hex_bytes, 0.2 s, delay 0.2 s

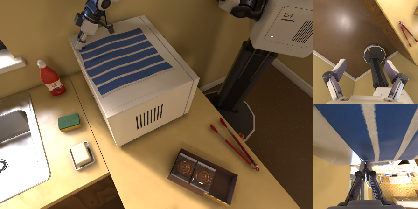R -305 545 645, -54 82 -21, 36 0 -93, 1. L 767 444 275, 0 100 0, -96 0 27, 96. Camera 844, 3 84 55, 100 -4 0

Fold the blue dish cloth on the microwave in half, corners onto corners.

78D8A06CD84B801773F4B803805800800800800000
